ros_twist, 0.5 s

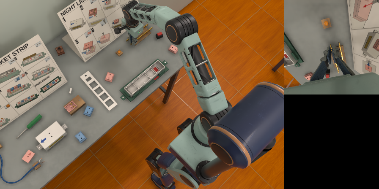R 625 -134 37, 0 -6 -100, 100 -1 0, 6. Base. Camera 26 489 1467, 23 -29 -93, -69 -72 6

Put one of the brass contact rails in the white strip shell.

twist: {linear: {x: 0.002, y: -0.001, z: 0.044}, angular: {x: 0.00, y: 0.00, z: 0.00}}
gripper: {position: 0.000}
cmd_vel: {linear: {x: 0.000, y: 0.000}, angular: {z: 0.000}}
